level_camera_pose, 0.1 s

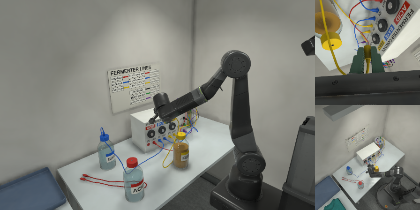R 34 461 1017, 10 75 66, -77 -37 53, 12. Base. Camera 1537, -1 33 94, 100 3 0
R509615504510575566423463553012 B500500500

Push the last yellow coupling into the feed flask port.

R519617504514574566416474547000
